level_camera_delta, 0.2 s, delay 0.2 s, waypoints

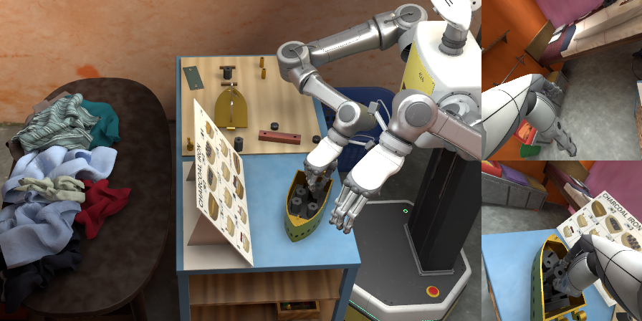R 271 1340 1242, -1 100 0, -80 -1 -60, 12, tips 15 31 134, 16 69 135, 7 49 68, -11 47 60. L 272 979 853, 0 100 0, 72 0 70, 104, tips 9 10 133, 25 -112 135, 7 -113 135, -11 -113 131. Base. Camera 1446, 2 71 71, 100 -3 0

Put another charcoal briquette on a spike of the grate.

R501522501500501499488t502520494i503482494m500500501r500499500 L500500500500501500500 B500500500
